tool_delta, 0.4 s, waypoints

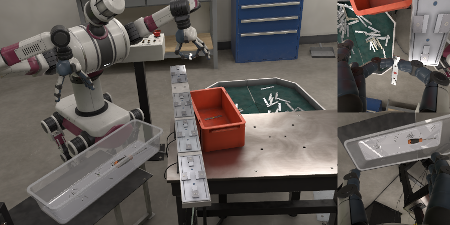R -440 596 1269, 0 100 0, 73 0 68, 126, tips 0 -75 145, 23 74 147, 0 74 147, -23 74 147. L 53 573 1470, 15 99 -1, -98 15 10, 5, tips 0 16 127, 23 -78 145, 0 -7 133, -23 -78 145. Camera 1045, -4 50 87, 100 8 0

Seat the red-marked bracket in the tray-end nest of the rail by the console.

R500500500500500500500t500500500i500500500m500500500r500500500 L536547511500498484495t500496498i500499500m500511492r500499500
